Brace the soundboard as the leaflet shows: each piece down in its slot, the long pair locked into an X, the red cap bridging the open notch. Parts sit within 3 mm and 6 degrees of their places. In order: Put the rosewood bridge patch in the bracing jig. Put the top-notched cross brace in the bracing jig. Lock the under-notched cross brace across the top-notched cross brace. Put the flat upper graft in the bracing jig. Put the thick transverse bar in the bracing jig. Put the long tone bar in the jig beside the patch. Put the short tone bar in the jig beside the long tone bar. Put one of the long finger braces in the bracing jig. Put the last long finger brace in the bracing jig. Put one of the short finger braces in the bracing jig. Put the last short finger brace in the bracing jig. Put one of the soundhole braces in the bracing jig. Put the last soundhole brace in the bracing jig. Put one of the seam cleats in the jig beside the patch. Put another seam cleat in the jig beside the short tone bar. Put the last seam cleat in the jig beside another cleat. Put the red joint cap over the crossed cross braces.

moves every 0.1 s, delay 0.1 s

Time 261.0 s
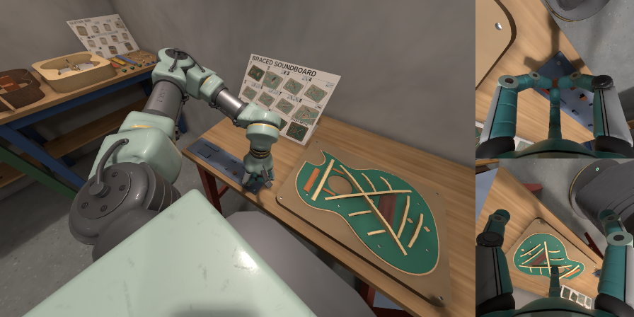C550 R610580237500600500409499541142t500418647i571541647m429541647e628532170 L518625333500600500425500434011t500514632i512494632m489494633e461546367 E545550

L500478499
L501460500
L501461500
L499477499
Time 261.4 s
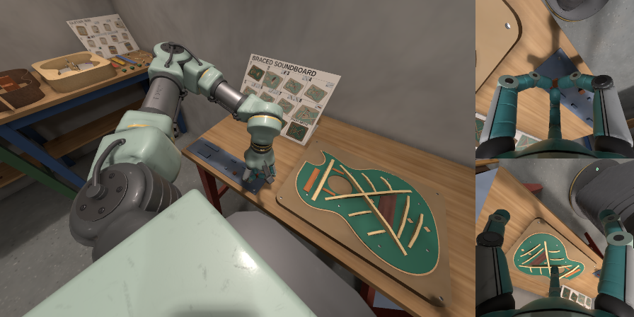C550 R610580237499600500409499541142t500418647i571541647m429541647e628532169 L519618333501600500425501434011t500514632i512494632m489494633e460543367 E545550

hold
hold
hold
hold
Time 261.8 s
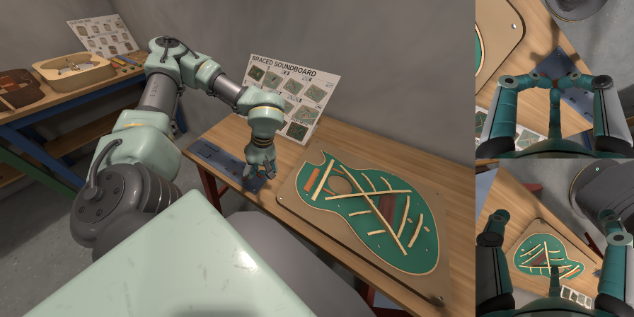C550 R610580237500600500409499541142t500418647i571541647m429541647e628532170 L518614333500600500425500434011t500514632i512494632m489494633e459540366 E545550

B501497500
B504488500
B508475500
L504498497 B512462499
